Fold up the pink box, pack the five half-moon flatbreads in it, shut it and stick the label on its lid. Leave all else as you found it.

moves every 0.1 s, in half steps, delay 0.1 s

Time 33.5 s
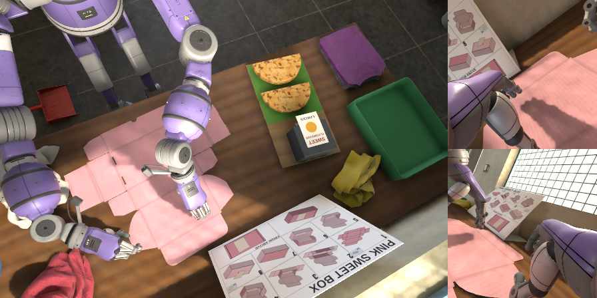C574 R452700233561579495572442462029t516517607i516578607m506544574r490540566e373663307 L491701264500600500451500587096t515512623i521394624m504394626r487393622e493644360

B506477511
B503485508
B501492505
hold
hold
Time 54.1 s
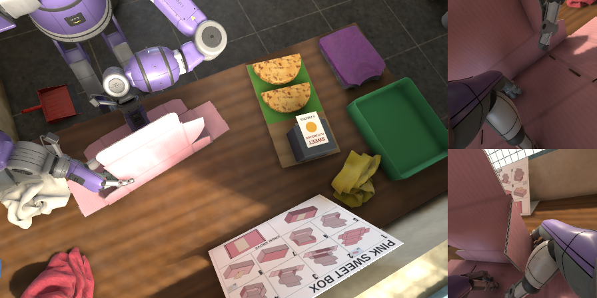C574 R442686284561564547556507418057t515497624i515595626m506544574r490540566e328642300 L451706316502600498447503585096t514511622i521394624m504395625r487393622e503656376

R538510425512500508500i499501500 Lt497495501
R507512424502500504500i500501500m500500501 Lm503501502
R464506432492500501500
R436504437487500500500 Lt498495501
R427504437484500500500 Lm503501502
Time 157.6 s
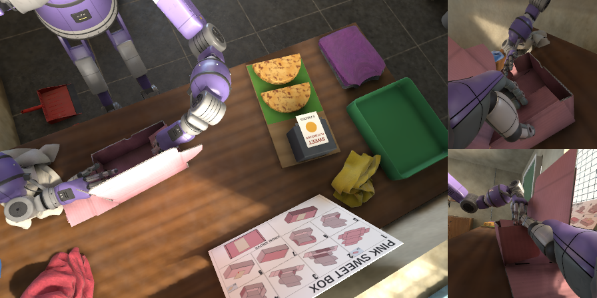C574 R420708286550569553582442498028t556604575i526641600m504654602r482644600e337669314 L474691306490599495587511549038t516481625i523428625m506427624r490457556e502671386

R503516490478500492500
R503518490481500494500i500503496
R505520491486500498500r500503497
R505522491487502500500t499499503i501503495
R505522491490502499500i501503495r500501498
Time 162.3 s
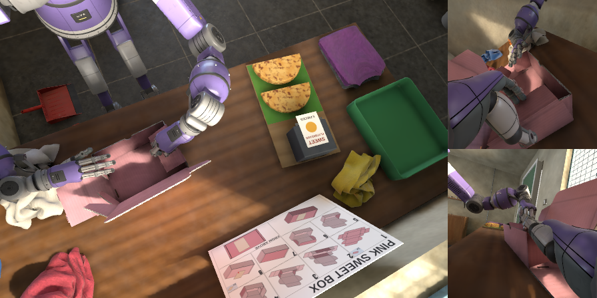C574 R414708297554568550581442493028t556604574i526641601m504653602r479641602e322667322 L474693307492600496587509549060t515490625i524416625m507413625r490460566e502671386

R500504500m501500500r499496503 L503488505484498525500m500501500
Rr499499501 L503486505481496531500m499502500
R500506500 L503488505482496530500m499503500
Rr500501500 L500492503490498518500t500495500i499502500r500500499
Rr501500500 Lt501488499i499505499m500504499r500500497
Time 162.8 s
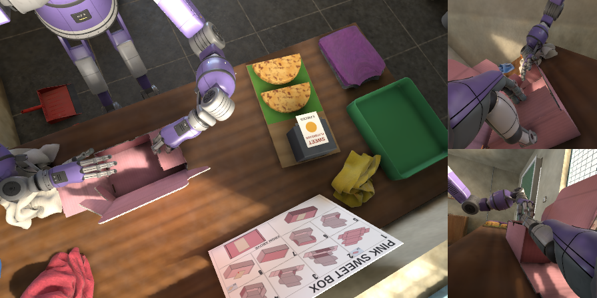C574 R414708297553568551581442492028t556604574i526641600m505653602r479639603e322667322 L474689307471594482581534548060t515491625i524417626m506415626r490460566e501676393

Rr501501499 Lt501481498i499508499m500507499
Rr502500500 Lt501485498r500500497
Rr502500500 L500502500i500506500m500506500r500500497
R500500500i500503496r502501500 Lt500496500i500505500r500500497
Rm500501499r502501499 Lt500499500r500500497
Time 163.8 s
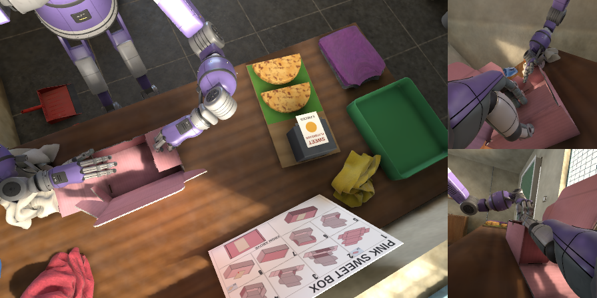C574 R414708297553568551581443492028t556604574i526641600m504653602r483644599e322667321 L474689307470593481581536547039t515478624i523426625m506423625r490459560e501676393

R504480498500508500500i500500499r500501498 L498500499500504500500t500501500r500500503
R512452495500516500500i501504495 L497498497499508502500
R521448476500516500500r499503496 L498494496499508502500r500501502
R528466453497510500500r499503496 L498492496499508502500m500499500
R531486437496504499500 L498494496499510502500r500500501
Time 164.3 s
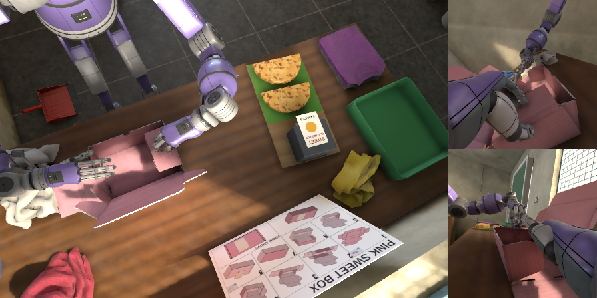C574 R418699292557568545581443484028t556604574i526640601m504653602r483642601e321664320 L473688307467593482583537542040t515480624i523427625m506424625r490459563e501675391

R532496432496502499500 L497494495499510504500r500500501
R522500453
R508500481 L498498499500502500500
Lr500500501
Lt500508500i500491500m500495500
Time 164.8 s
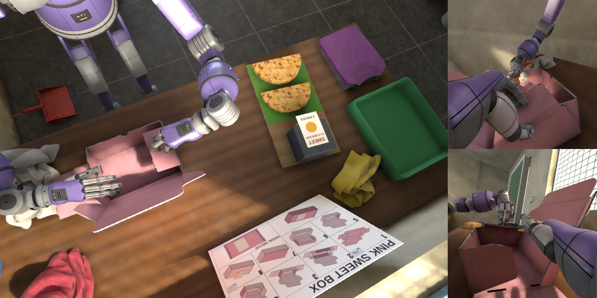C574 R423699282558569544580442485028t556604574i526641601m504653602r483642601e329665315 L472687306465592484584539538040t515480624i523427625m506423625r490459564e500674388

Lt500499500i500499500m500500501
Lt500503500i500495500m500498500r500500501
L500500500t500505500i501495500m500497500
L499500502t500507500m500495500
R500498500 Li500496500m500495500
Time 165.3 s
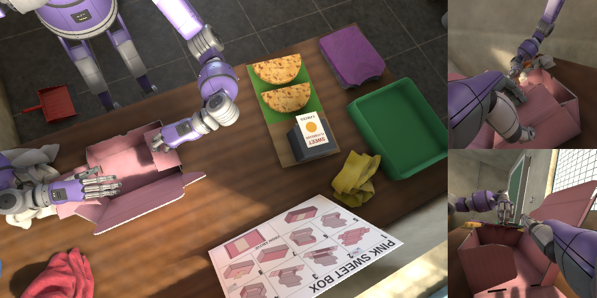C574 R423699282558569543580442485028t556604574i526641601m504653602r483642601e329665316 L472687306465592484584538538053t515487624i524419625m506418625r490459566e500674388

hold
hold
hold
R497512495 L502494501
R495524488500498500500 L503490503m500500501
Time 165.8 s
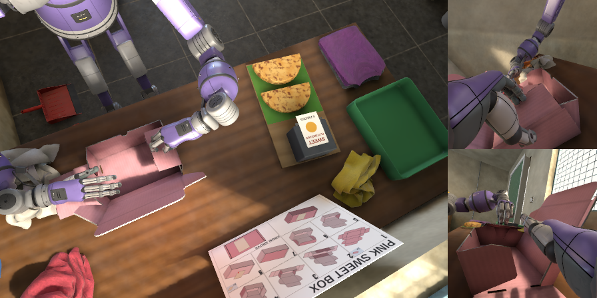C574 R422699281558569543580442485028t556604574i526641601m504653602r483642601e330666315 L472686306465592484584538538057t515489624i523418625m506416625r490459566e501674389

R496530486 L502488501500498500500m500501500
R498528490 L500490500m501501500
R493522505
R492520519 L500498500t500499500m500501500
R489516525502498501500
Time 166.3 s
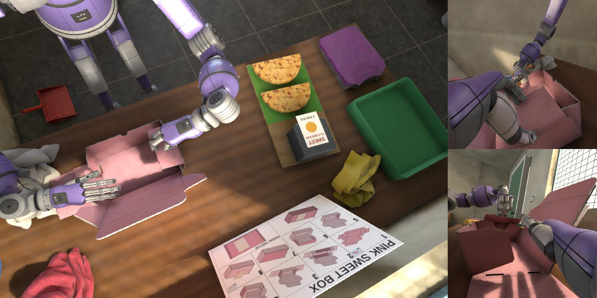C574 R420704280558569543580441486028t556604574i526641601m504653602r483643600e331667316 L473684307465592483584538539057t515489624i523418625m507417625r490459566e501673389

R489514528r499503496
R491516526
R490514523r499503495
R494514516r499503494
R499516507r499503494
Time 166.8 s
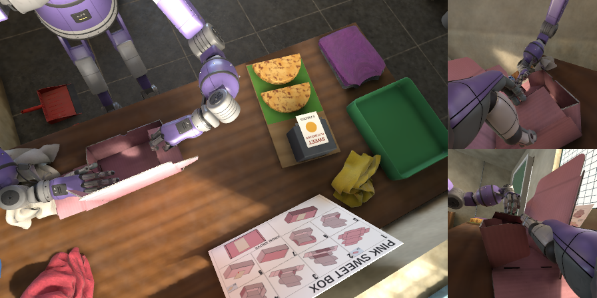C574 R418707286558569543580442487028t556604574i527641601m504653602r483643600e327668319 L473684307465592483584539539056t515489624i523418625m506418625r490459566e501673389

Rr499503494
Rr499504493
Rt500499502r499504492
Rr499505491
Rr499504491
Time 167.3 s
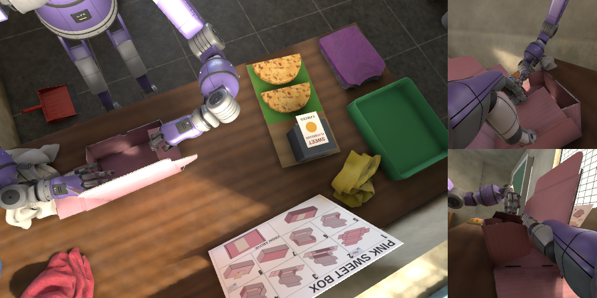C574 R418707286558569543580441486027t555605573i527641601m504653602r482647593e327668319 L473684307465592483584539539056t515489624i523418625m506418625r490459566e501673389

R506510508t501498502r499503493
R511510512502500501500r500501497
R512512513r500499501
R514514512500498500500t502498502r501499503
R515516513t500498503r501498504
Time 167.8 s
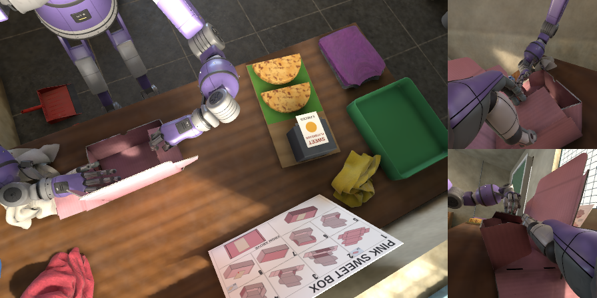C574 R420707287559569542580441486028t555604574i527641601m504653602r481649589e326668319 L473684307465592483584538539056t515489624i523418625m506418625r490459566e501673389

R514514515t500499502r501498504
R508508509500498500500
R503506503r500498503
Rt501500500r500498503
Rt502500499r500498503
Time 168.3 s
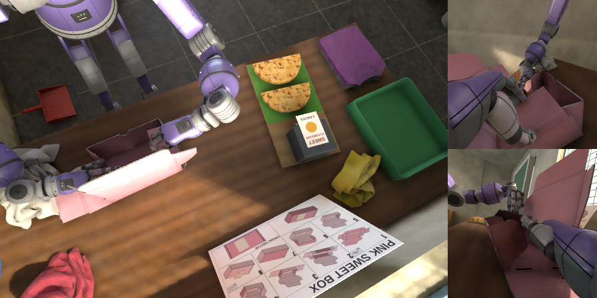C574 R422709289558570542580441488029t555603576i527641601m504653602r482647594e327669320 L473684307465592483584538539056t515489624i523418625m506418625r490459566e501673389

R502506501504498501500t502500499r500499503 L502498501501500498500
R500504500509498502500r500499503 L512482505505498491500
R499500502510496503500t500500499 L522464508508494481500
R499500502513496503500t500500499r500498503 L526452512511494478500
R499498502514496502500t499500500 L525450514510494479500
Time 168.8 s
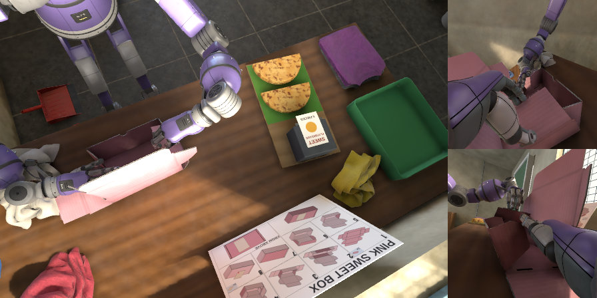C574 R421708289557568546581443486028t556604574i527641600m504653602r482645598e328669319 L477677309477596488586526543056t515489624i523418625m506418625r490459566e505668388

R496498502513496503500r500500501 L522450511509498484500
R497500503513494503500 L512450513509498487500t500497500i500503500m500503500
R499502502r500501498 L475468526509490487500t500496500i500502500m500502500
Rr501500500 L435490542508480488500t501483499i500508500m500508499r500500498e500516521
R500504500504500501500 L416500549506476490500t500499500i500501500m500501500r500500501e496524520
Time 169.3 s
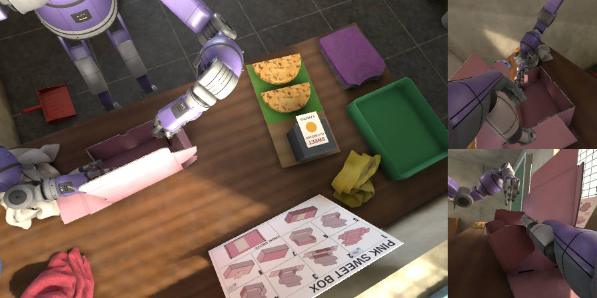C574 R421707290554566552582445485028t555603575i527641600m504653602r483643600e329668318 L474668316491599494584510553048t515483624i523421625m506421625r490459565e509663389

R502504501r500501498 L414502545505478488500t501488498i500507499m500507499r500500499e495518509
Rr499502497 L416520536498490487500t499506500i500499500m500499500r500500501
L421538527489504485500
L422552523483514483500t499507501m500497501
Rr499503495 L423558519479518482500
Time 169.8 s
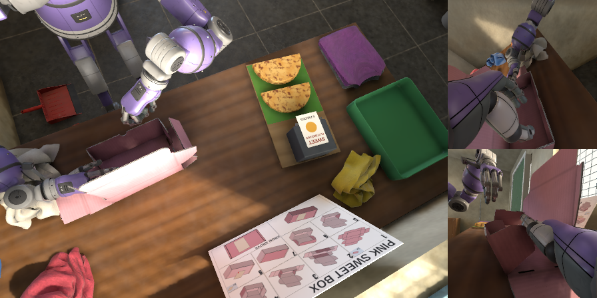C574 R421707290554566552582445484028t555603575i527641600m504653602r483642601e329668318 L452675325506599488582502557046t515483624i523423625m506423625r490459566e505670391

Rr500503494 L426562516477520483500
L430562514479518485500
Rr500503494 L438566505482518484500
Rr499503495 L450570491483514486500
Rr499505492 L475574468491508492500
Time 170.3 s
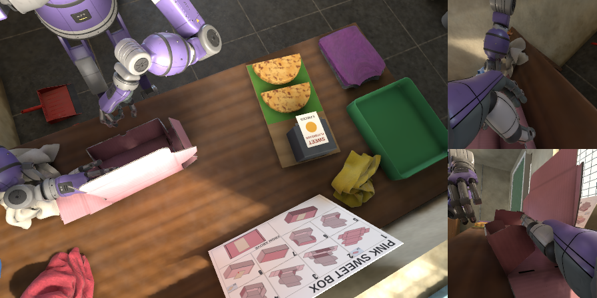C574 R421707290554566552582445484028t555603575i527641600m504653602r482646594e329668318 L435692326517593468590498543047t515484624i523422625m506422625r490459566e497681394

Rr500500499 L498570453e486514507
Rr500499501 L506542466
Rr500498504 L505516485
Rr500499503 L503502497
Rr500499503
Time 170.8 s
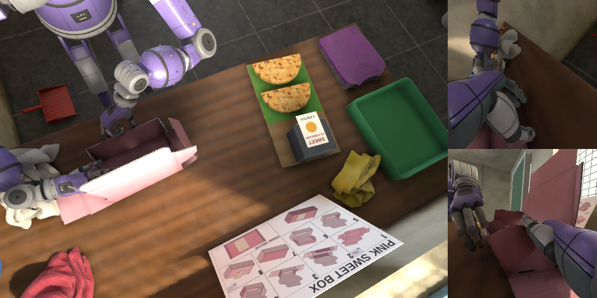C574 R421707290554566552582445484028t555604575i527641600m504653602r482647594e329668318 L434702320518593467591498542047t515484624i523422625m506422625r490459566e494683394

hold
Rr500499502 Lr500501501
Rr500500501 L501500498
Rr500499501
Rr500499502
Rr500498502 L501500498
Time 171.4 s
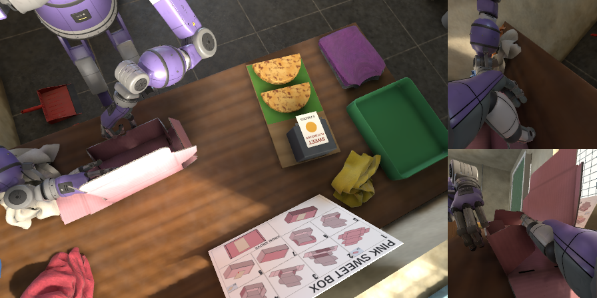C574 R421707290554566552582445484029t555604575i527641600m504653602r482645597e329668318 L435702319518593467591498542047t515484624i523422625m506422625r490460567e495683394

hold
hold
R502508501r500500499 L507496495503498503500
R502512501 L513492490509496505500
R502512501t499501500 L516488485516498506500
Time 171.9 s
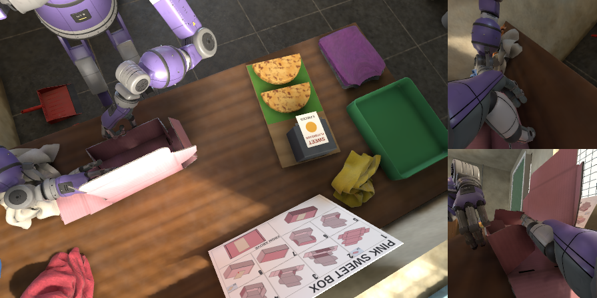C574 R421707290554566552582445484029t555604575i527641600m504653602r482644598e329668318 L436701319517594470590498543047t515484624i523422625m506422625r490460567e495682393

R502512501r500499501 L513484479521500510500
Rt500501500 L511486475524498512500
L512488474526498512500
Rt501500500 L514490475528500513500
R502510501504498501500t499500500 L512492476525500514500
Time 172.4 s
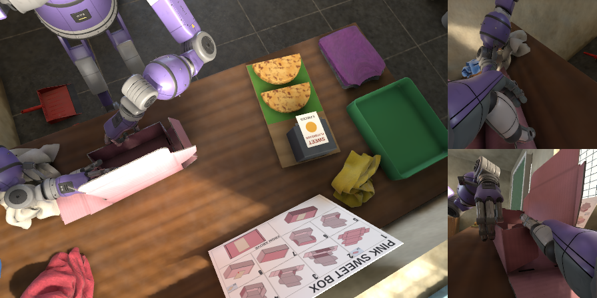C574 R421707290555566551582445485028t556604574i527641600m504653602r482643599e329668318 L439698314506600492590498543047t515484624i523422625m507422625r490460567e494677383

R503514497494498498500t500501500 L507496485515498507500
R504520493483498496500t501500500
R505522491478500495500t500500501
R506524490475500495500t498500501r501500501
R507526492475498495500
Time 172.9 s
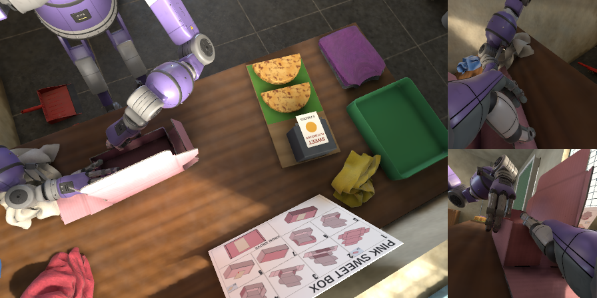C574 R422710287558572539579439495027t555605572i527641600m504653602r482643599e330670318 L440697312503600499590498543047t515484624i523422625m506422625r490460567e493675381

R507526492475498495500i500500499r500501500
R505522497484500497500t501498503r499502498
Rt500498503
Rt500498504i500504495
hold
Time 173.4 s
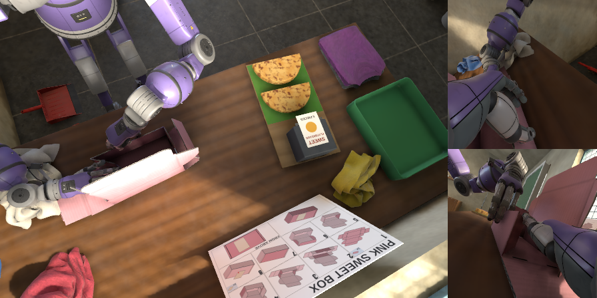C574 R423712285560574530577437503025t554606572i526639602m504653602r482645597e330671319 L440697312503600499590498543047t515484624i523422625m506422625r490460567e493675381

Rt500498505
Rt502496505
hold
Rt506495505
Rt507494505
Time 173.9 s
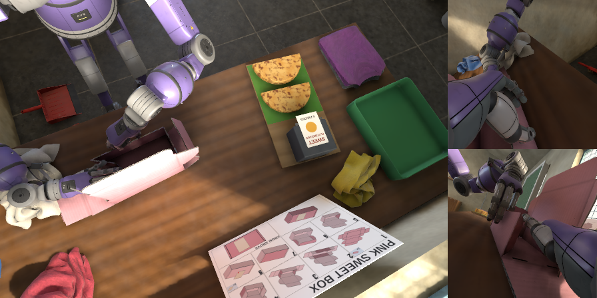C574 R423711285560574530577437502027t554605573i526641601m504653602r482645597e330671319 L440697312503600499590498543047t515484624i523422625m506422625r490460567e493675381

Rt505495505 L500500497
Rt502496505
Rt502496505
hold
R497510503506498502500
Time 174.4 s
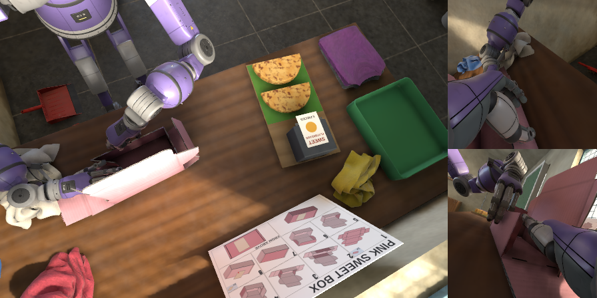C574 R423711285560574530577437502027t554604574i526641601m504653602r482645597e330671319 L440697312503600499590498543047t515484624i523422625m506422625r490460567e493675381

R498506506512498505500
R496502507517498504500t504496504
R498500509522498505500
R499498507522498505500
R500496506522500505500t500499501
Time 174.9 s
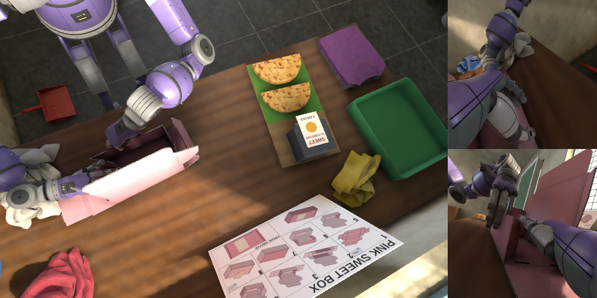C574 R422710287557571541580440493031t558601578i526641601m504653602r482645597e331670318 L440697312503600499590498543047t515484624i523422625m506422625r490460567e493675381

R500492506522500505500
R498490506520500504500t499500500
R498492506516500503500t500502498
Rt501502497
Rt501502497
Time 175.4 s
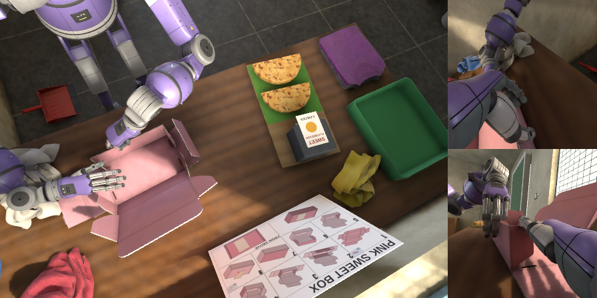C574 R422708289555566552582445484030t558602577i526641601m504653602r482645597e331669317 L440697312503600499590498543047t515484624i523422625m506422625r490460567e493675381

Rt498502498
hold
Rt499501499
Rt499501499
R500496500 L502502501498500499500t500503500i500497500m500497500
R500472500t499500500 L499502507487500494500t500505500i500495500m500494500
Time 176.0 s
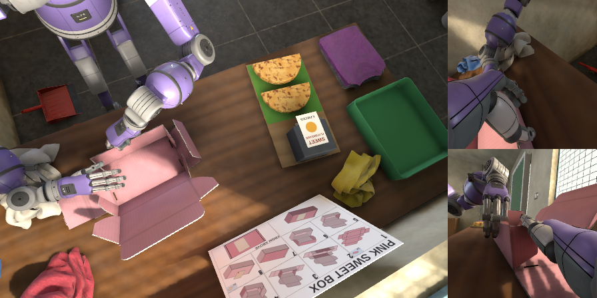C574 R422708289555566552582445484028t556604574i526641600m504653602r482645597e331669317 L440697312503600498590498543047t515484624i523422625m506422625r490460567e493675381

R498446499 L496500517475500486500t500503500i500498500m500496500
R497440495497506500500 L488486529471498485500t500506500i500494500m500493500
R495446488497514500500 L484468534474498488500t500502500i500498500m500499500
R492462482497518500500 L497448519488494495500t500507500i500493500m500494500
R490474478496520499500 L516438493503490503500t500502500i500498500m500499500
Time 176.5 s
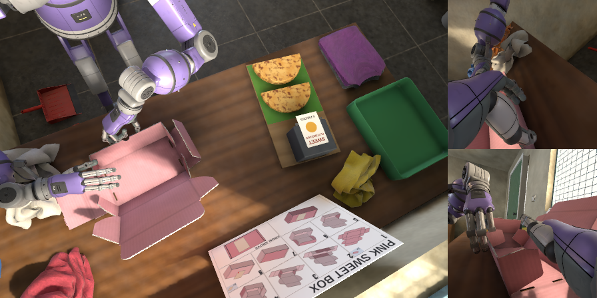C574 R421695287558567547581445480028t555604574i526641600m504653602r482645597e323662317 L438692317513597478589498545060t515490624i524416625m506415625r490460567e496677387

R491478477496522499500 L537442463515486510500t500507500i500493500m500494500
R491478477496522499500 L552456442524482515500t501502500i500498500m500499500
R491480479494522500500 L563466433525480516500t501507500i500493500m500493500
R491478479494524500500 L566476430522480514500t500502500i500498500m500498500
R493478481496524499500 L560512436513484509500t500507500i500493500m500493500
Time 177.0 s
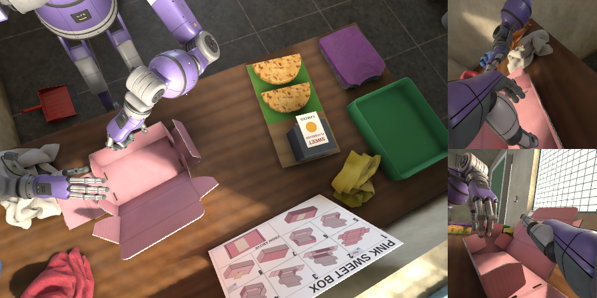C574 R419689280566569531575443466028t555604574i526641600m504653602r482645597e316657320 L450680305505600496581499558074t515497624i524408625m507409626r490460567e496667375

R494478482496520499500 L554542446506490502500t500511500i500490500m500490500
R496488489497512500500 L533538471t500514499m500486500
L512516489498498499500i500493499
Li500496499
hold
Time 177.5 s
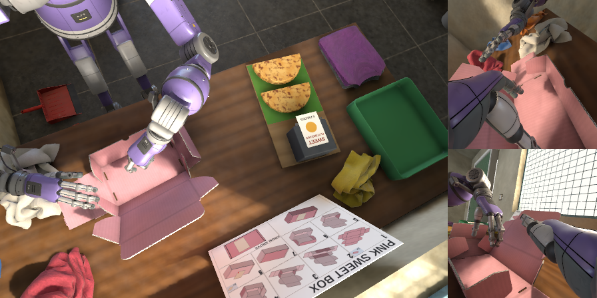C574 R418686276569569521570442458028t555604574i526641600m504653602r482645597e313654322 L459685296502600501577498563096t515512623i524396625m507394626r490460567e495666374

hold
hold
hold
L499500502
hold
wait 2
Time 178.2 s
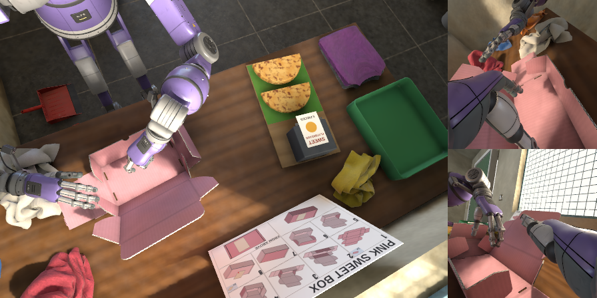C574 R418686276569569521570442458028t555604574i526641600m504653602r482645597e313654322 L459685296502600501577498563096t515513623i524395625m507394626r490460567e495666374

Rt503498501i500501498m500499501
Rt519481512i497493507m499477517r501491508
Rt521452530i492480516m499430521r502454523
Rt500424544i490471519m501399489r506410506
Rt457409540i492474515m502417459r507409467
Rt446428522m503459455r505442450
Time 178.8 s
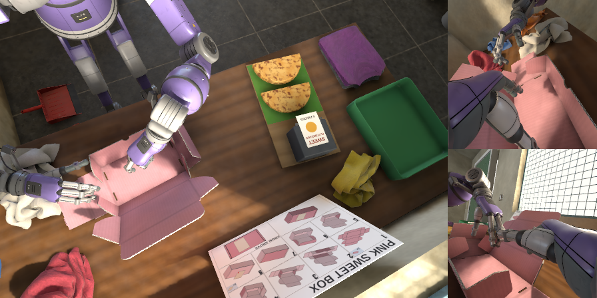C574 R418686277569569521570442459034t563533619i516610622m505552601r488558606e313654322 L459685296502600501577498563096t515513623i524395625m507394626r490460567e495666374

Rt457457505
Rt481480497m500498493r501497488
Rt489492497m500500495r500500494
Rt493497499
hold
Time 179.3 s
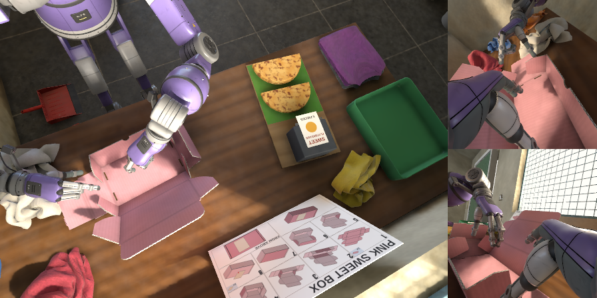C574 R418686277569569521570442459071t517488623i515606624m506544575r490540567e313654322 L459685296502600501577498563096t515513623i524395625m507394626r490460567e495666374

hold
hold
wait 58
R497498492513506506500 L500510500
R495496485525512514500 L499520502
R494496479528516516500 L500524500
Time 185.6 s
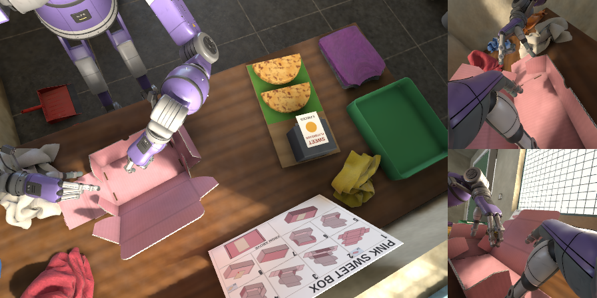C574 R417685275567570524571448453072t515488623i515606624m506544574r490540566e313651320 L459687296502600501577498563096t515513623i524395625m507394626r490460567e495667375

R494496479529516515500 L500522500
R493494481529516515500 L500522500
R493496481529514515500 L500522500500498500500
R491496479529516515500 L501522498
R494496479529516515500 L500522497
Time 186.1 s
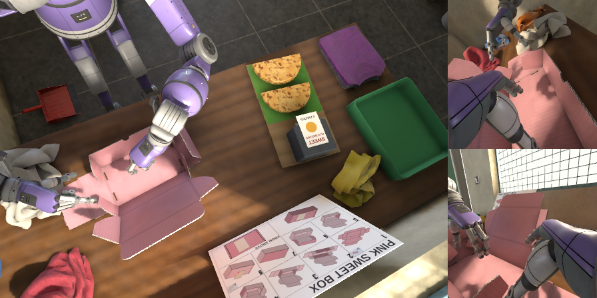C574 R415684270561571534568474431072t515488623i515606624m506544574r490540566e314644316 L459693296502600501577498564096t515513623i524395625m507394626r490460567e495669376

R497496485524512512500e511464481 L498520499
R499498489518508510500e510444479 L500516500
R495496488516508509500e513438479 L500512500
R493498489518508510500e517438480 L500512500
R495500488519510511500e523434480 L500516500
